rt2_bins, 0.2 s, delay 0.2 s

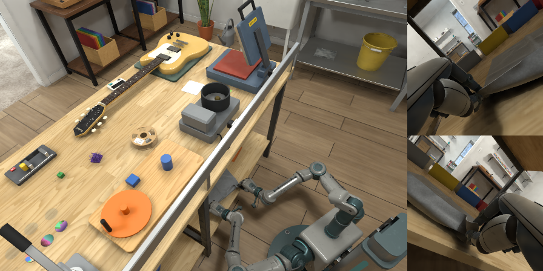R 598 112 252, 60 13 -79, 77 16 61, 0, tips 18 48 121, 21 59 122, 5 41 120, -8 29 64, -17 31 56. L 575 348 250, 49 18 -85, -80 -29 -52, 0, tips 18 -51 120, 27 -57 122, 6 -51 123, -8 -28 64, -17 -31 57. Camera -66 728 1782, 58 -32 -75, -53 -85 -4

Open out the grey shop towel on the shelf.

0 127 128 128 140 121 139 255 128 128 128 128 128 128 128 128 128 128 128 128 128 128 128 127 128 127 132 119 122 255 128 128 128 128 128 128 128 128 128 128 128 128 128 128 128
